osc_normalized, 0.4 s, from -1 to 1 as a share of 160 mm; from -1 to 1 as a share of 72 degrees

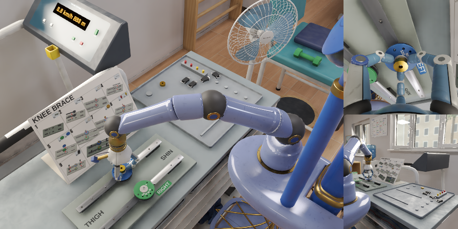R 487 437 53, 0 1 -100, 54 -84 -1, 33, tips 0 -25 132, 21 12 133, -21 12 132. Base. Camera -133 888 1138, 44 -53 -72, -76 -65 1

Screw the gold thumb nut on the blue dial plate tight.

[-0.001, 0.001, -0.001, -0.001, -0.001, 0.371, 0.53, 0.000, 0.000, 0.000, 0.000, 0.000, 0.000, 0.000, 0.000, 0.000, 0.000, 0.000, 0.000]
